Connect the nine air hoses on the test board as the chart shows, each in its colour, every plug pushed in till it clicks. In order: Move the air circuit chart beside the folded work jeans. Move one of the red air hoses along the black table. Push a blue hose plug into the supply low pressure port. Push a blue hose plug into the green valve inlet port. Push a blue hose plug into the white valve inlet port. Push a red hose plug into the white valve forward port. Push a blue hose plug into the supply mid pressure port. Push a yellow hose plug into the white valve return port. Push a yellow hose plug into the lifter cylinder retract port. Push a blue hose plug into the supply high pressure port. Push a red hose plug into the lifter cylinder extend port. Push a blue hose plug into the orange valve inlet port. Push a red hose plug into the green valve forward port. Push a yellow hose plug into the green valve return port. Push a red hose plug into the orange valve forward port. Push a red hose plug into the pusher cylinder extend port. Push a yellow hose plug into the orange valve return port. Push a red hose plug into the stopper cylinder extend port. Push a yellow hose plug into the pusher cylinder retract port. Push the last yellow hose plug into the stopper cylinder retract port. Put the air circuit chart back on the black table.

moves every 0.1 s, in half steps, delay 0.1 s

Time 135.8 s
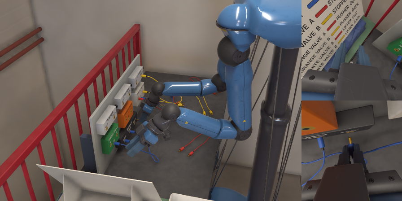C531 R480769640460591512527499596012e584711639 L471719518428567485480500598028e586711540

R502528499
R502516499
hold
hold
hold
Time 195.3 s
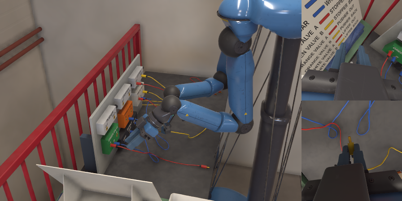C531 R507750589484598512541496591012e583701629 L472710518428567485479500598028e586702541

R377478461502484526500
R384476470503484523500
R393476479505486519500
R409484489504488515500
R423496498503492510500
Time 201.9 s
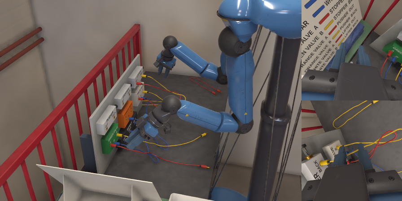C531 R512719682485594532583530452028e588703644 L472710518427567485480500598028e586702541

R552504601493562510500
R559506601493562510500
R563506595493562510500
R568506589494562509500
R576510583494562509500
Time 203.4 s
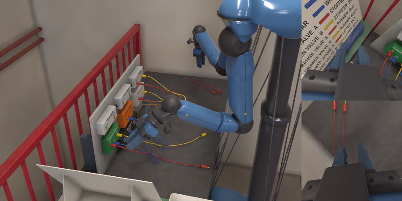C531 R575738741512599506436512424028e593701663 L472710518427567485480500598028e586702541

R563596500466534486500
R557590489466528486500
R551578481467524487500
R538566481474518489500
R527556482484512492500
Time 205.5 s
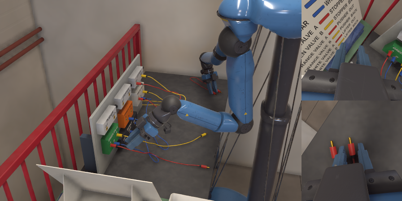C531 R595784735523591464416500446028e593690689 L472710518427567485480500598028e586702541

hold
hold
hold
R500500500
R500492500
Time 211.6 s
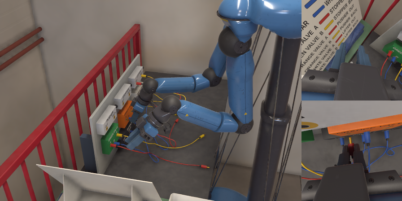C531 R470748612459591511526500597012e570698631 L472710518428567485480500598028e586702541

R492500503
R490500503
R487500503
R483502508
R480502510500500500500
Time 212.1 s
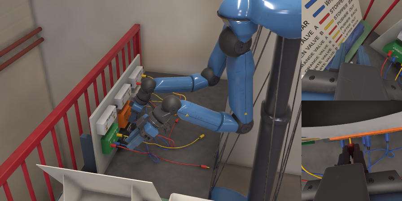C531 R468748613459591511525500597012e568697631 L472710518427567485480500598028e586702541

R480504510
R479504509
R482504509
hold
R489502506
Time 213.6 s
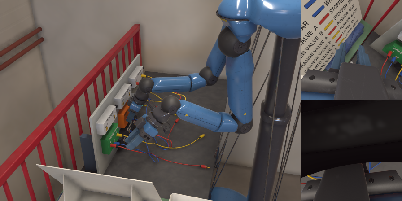C531 R466748614459591510525500597019e567696631 L471710518428567485480500598028e586702541

hold
hold
R502494499 L496498495
R509484496 L493490488500498503500
R527472492 L489478476499494508500
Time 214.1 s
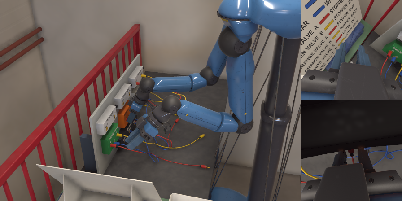C531 R467747614460591511525500597028e567697631 L471710518427567485480500598028e586702541

R550462490500502500500 L484464462497490512500
R578466496502508499478 L479452446495488516500
R604478508502516496500 L478440431494486522500
R606494530500530493500 L480428422492482526500
R585510556497550492500 L487422417489480526500
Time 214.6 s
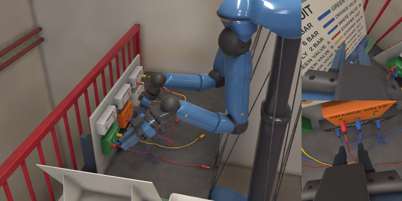C531 R483739613461591513531499595024e580701633 L466700505421556476471500596028e581703541

R562522571494566492500 L493424422490482523500
R551526577494572492500 L495432431491484522500
R547526575495572494500 L497446447492486516500
R546526570496572498500 L500462464494490509500
R549526564499572498500 L503476480498494507500
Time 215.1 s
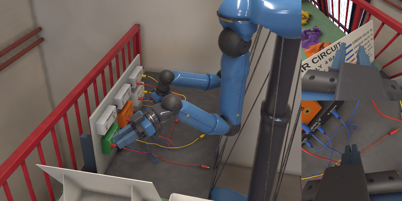C531 R501744631479594526578500562003e589703638 L465681486417537459456500590028e573704539

R551524560499572498500
R551522557502572499500
R551522557504574499500
R551520554506572501500
R550518550507566500500
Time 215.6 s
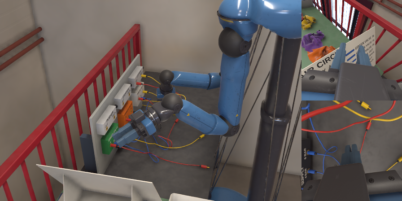C531 R515751648501594533600500497003e593703640 L465678483417534457454500589028e572704538

R550514542509558498500
R546510533509546498500
R538508524508532497500
R528508517506516495500
R514506509505506496500
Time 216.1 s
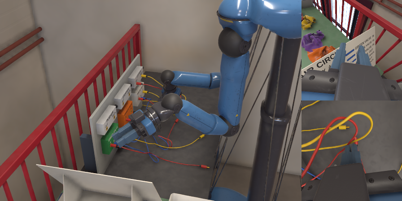C531 R527755659519592535586501450003e596704641 L465678483417534457454500589028e572704538

R505504504
R501500502502500499500
R500500500
hold
R500504500500498500500
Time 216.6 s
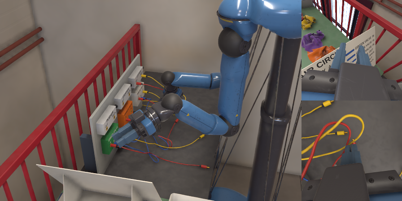C531 R529756660522590536585500447003e596704641 L465678483417534457454500589028e572704538

R499510498500496500500
R499526498499492498500
R498542497499488498500
R498550497498490501500
R500550497498494501500
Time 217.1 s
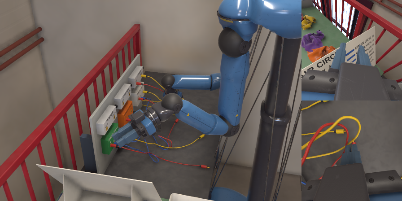C531 R529762660521590537588499452003e596704641 L465678483417534457454500589028e572704538

R503540498500496500525
R500526497
R500514497
hold
hold
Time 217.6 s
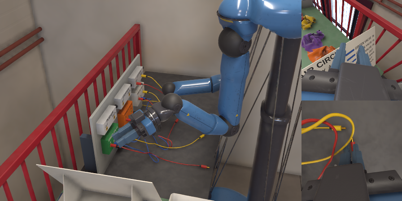C531 R529771659519591538589500455015e596704641 L465678483417534457454500589028e572704538

R500500500
hold
hold
hold
R503514500
R503528500500502500500
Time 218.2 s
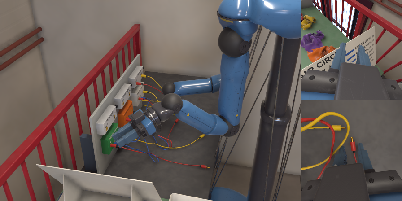C531 R529772659519591538589500455028e596704641 L465678483417534457454500589028e572704538

R502536499
R502540499
R502536499
R502528499
R502520499
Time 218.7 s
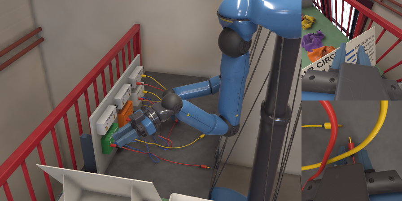C531 R530781659520591538589500454028e594704641 L465678483417534457454500589028e572704538

R500514500
hold
R500502500
R500502500498500501472
hold
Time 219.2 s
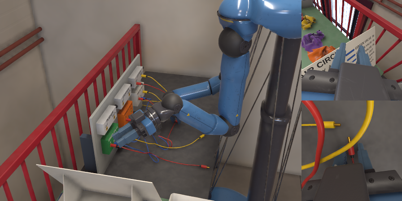C531 R530784659519591538589500454028e593703641 L465678483417534457454500589028e572704538

hold
hold
hold
hold
R502496499
R500484500
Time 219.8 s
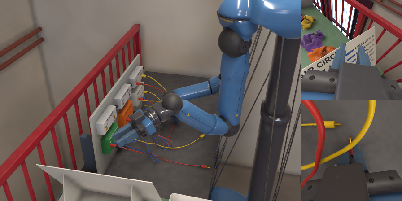C531 R530784659519591537589500454012e593704641 L465678483417534457454500589028e572704538

R498466501
R498444501
R500438500
R500450500
R498470501
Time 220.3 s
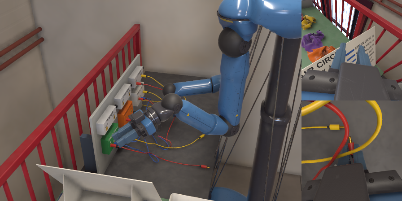C531 R529772659519591537589500454012e596704641 L465678483417534457454500589028e572704538

R498488501
hold
hold
hold
R503486500504498502500
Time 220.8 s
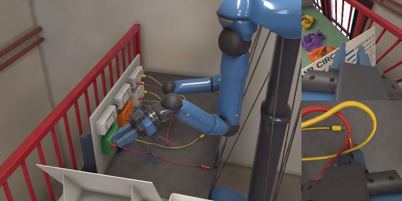C531 R529769659519591537589500454012e597704641 L465678483417534457454500589028e572704538

R502470499507492502500
R494454489507484502500
R479444476506474505500
R450444458500464507500
R424450437495454506500
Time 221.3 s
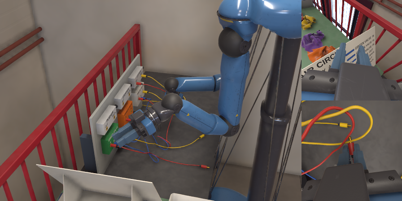C531 R526759655509589544595505469012e600704641 L465678483417534456454500589028e572704538

R410454422492450506500
R410458415492450506500
R417460408490450507500
R426460403490452507500
R432458401493452508500
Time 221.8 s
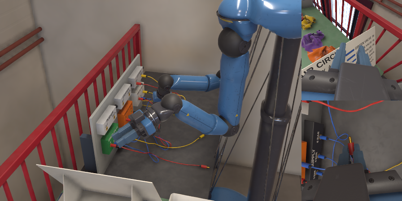C531 R503746632485592536598511515012e588703637 L465678483417534456454500589028e572704538

R435456399493452508500
R439452398493452508500
R445450396493452508500
R451448394494452509500
R455446391494454509500
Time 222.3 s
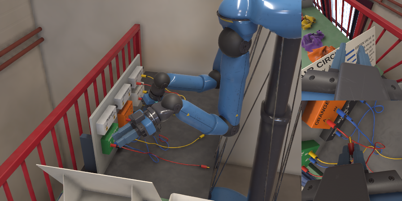C531 R486733604465592519581519556012e577700629 L465678483417534456454500589028e572704538

R461446389496454508500
R465446388497454510500
R467448387499456508500
R464452387499458508500
R455462401499462506500
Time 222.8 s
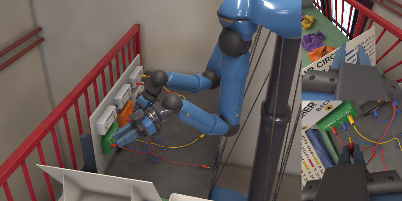C531 R476719572454589499548525584012e566694617 L465678483417534456454500589028e572704538

R448476422501468504500
R445496444501476502500
R447514467501486502500
R454520490500494500500
R464522505
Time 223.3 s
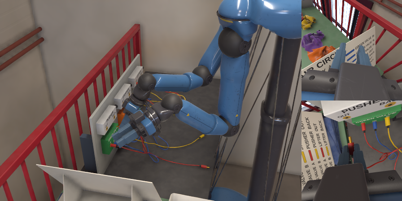C531 R462717555453588490526525593012e554683607 L465678483417534457454500589028e572704538

R473516511
R479508509
R489504506
hold
hold
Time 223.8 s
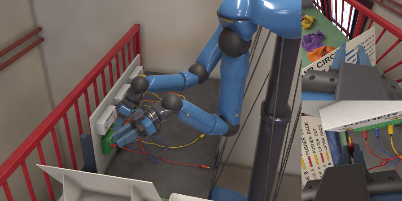C531 R457720557453588489526525593012e550680607 L465678483417534457454500589028e572704538

hold
R494502502
R487504503
R487502503
R490500503
R491500504
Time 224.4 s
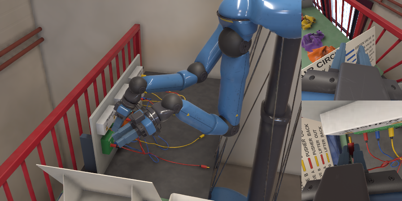C531 R454721557453588489526525593012e548679606 L465678483417534457454500589028e572704538

R491500504
R491498504
R488498504
R484500505
R478502507
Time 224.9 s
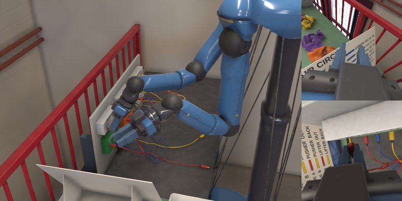C531 R452720558453588489526525593012e546677606 L465678483417534456454500589028e572704538

R478500507
R479500509500500503500
R480500507
hold
R491500502
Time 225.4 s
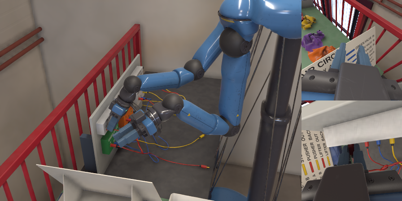C531 R449720558454588489526525593012e544675606 L466678483417534457454500589028e572704538

R496500501
R502500499
R506502498
hold
hold
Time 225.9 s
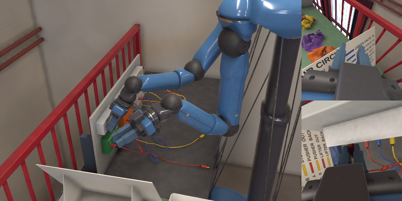C531 R449720558452587489526526593012e545676606 L464678483417534457454500589028e572704538

hold
R504500499500500497516
hold
hold
hold
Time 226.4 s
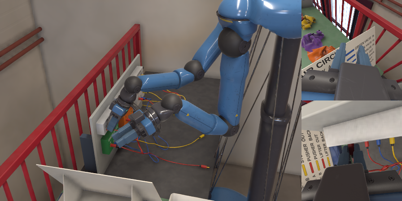C531 R449720558453587489526526593012e545676606 L465678483417534457454500589028e572704538

R506500498500500500500
hold
R504494499
R511484501
R528474501
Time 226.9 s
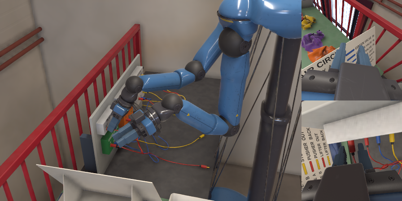C531 R451719558453587489526526593028e546676606 L465678483417534457454500589028e572704538

R548466501498502501500
R569468518497512502500
R586484547494524505500
R585494576490534507500
R571498597489540509500
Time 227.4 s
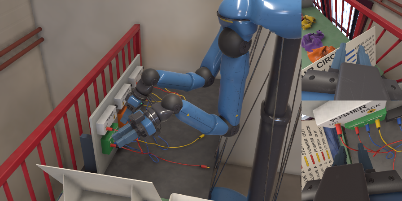C531 R468713565449586492536530588028e558687611 L465678483417534457454500589028e572704538

R549498611485546507500
R528500619484550505500
R512498621484554502500
R507496621484554502500
R507492621482554503500
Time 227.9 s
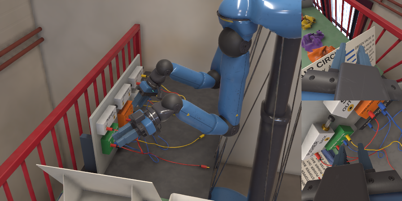C531 R477712596444583504568544558028e573698626 L465678483417534457454500589028e572704538

R511492623482556503500
R515492625482556503500
R516492626482556503500
R515492625482556503500
R518492622484556505500
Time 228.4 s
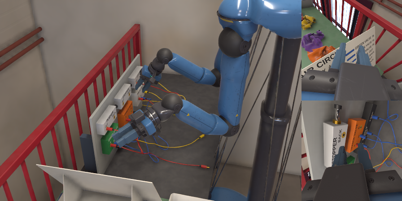C531 R480710630447583518585552509028e578701635 L465678483417534457454500589028e572704538

R524496617484556505500
R535500614485558507500
R542504611485558507500
R545506609485558507500
R547508605485560507500
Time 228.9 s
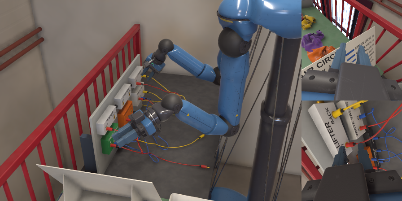C531 R489710661456584531572554456028e582702641 L465678483417534457454500589028e572704538

R552514601484560505500
R557520597485560504500
R560526595484562502500
R564534590483562501500
R565544581482560496500
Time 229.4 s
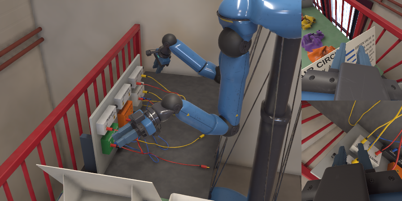C531 R504715688473589537532545417028e586702645 L465678483417534457454500589028e572704538

R561558574481558492500
R557572567480554487500
R550584555477548480500
R543596540473542475500
R538602524471534472500
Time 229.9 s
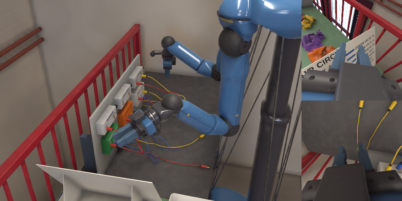C531 R519734706502597525490525404028e584702651 L465678483417534457454500589028e572704538

R536604508470528470500
R538600496469524469500
R541592491470524470500
R540580490476520475500
R533564487483514481500
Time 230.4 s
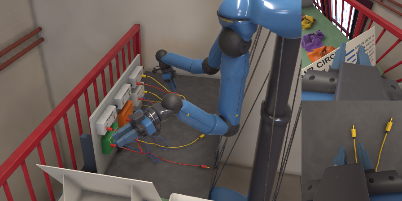C531 R530762707533594493469504405028e574697662 L465678483417534457454500589028e572704538

R521548489489510489500
R512534493
R506522498
hold
hold
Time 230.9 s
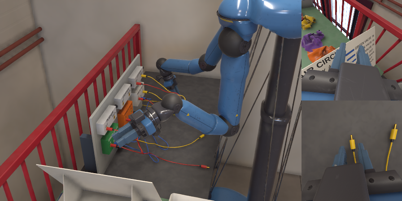C531 R534773706539591485464500407028e570695666 L465678483417534457454500589028e572704538

R500500500
hold
R503508498
R508520497499504498500
R510530497499506498500
R506534501
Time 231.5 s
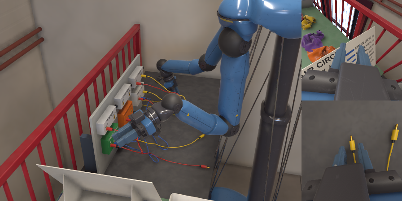C531 R535775705539591484463500407028e570694667 L465678483417534457454500589028e572704538

R503534500
R500528500
R500522500
R499514498
R500508497
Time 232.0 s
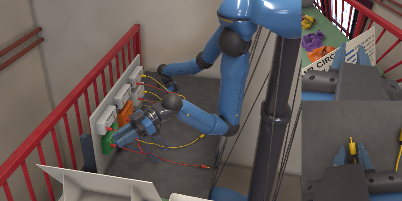C531 R536783705539591483461500408028e567692670 L465678483417534457454500589028e572704538

hold
hold
R500504500500500500500
R500504500500500500471
hold
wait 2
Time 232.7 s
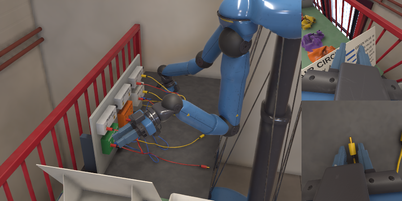C531 R536784705539591484461500408028e566692670 L465678483417534457454500589028e572704538

hold
hold
hold
hold
hold
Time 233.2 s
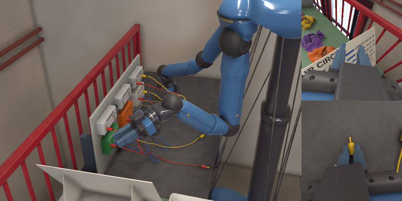C531 R536784705539591484461500408012e566692670 L465678483417534457454500589028e572704538

hold
R500492500
R501478502
R503454508500498500500
R509434516503494500500
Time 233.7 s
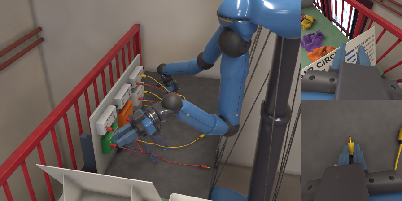C531 R536781706539591484461500408012e568693669 L465678483417534456454500589028e572704538

R523426543508480501500
R537426572514468502500
R554426587517462499500
R567426587519460495500
R574422580517462489500
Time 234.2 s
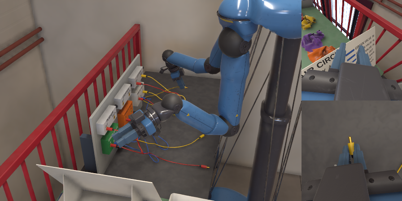C531 R545761722539592504485510402012e577698664 L465678483417534457454500589028e572704538

R575418571516464485500
R580412565517466479500
R586406560516470475500
R589404550513474470500
R590402542510478467500
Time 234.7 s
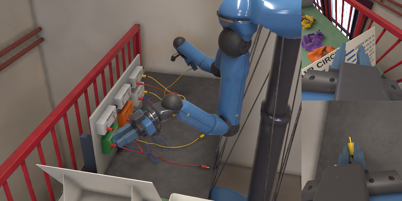C531 R566737740547583530519524405012e586701660 L465678483417534457454500589028e572704538

R590402529508482464500
R592400518506484462500
R592396508504490459500
R592392498502494456500
R587394486499498456500
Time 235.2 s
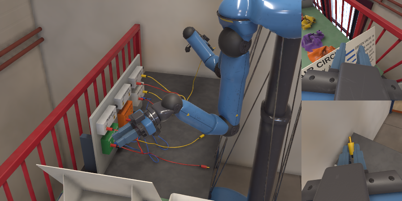C531 R591710746566562543541519411012e591702657 L465678483417534457454500589028e572704538

R580402476494502456500
R564428471488500461500
R543466470483496471500
R509530473477484483500
R476590475471472495500
